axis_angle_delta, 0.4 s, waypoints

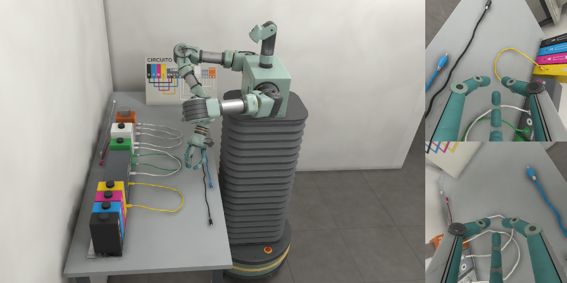R 393 -169 119, 31 -56 -77, -37 68 -64, 24, tips 0 -20 147, 17 10 147, -17 10 147. L 387 274 119, 29 57 -77, 34 68 64, 24, tips 0 20 147, 17 -10 147, -18 -10 146. Base. Camera 473 1637 1181, -11 -82 -56, -99 10 4

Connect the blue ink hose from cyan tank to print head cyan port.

right position: -9.1 -6.3 -3.7; rotation: -0.01 0.02 -1.00 26.9; gripper: 2.4; thumb: -0.1 0.1 -0.1; index: 0.1 0.0 0.0; middle: 0.0 0.0 0.0
left position: -9.4 -3.0 -3.7; rotation: 0.01 0.01 1.00 27.8; gripper: 2.4; thumb: 0.0 0.0 0.0; index: 0.0 0.0 0.0; middle: -0.1 0.0 0.0
base: 0.0 0.0 0.0
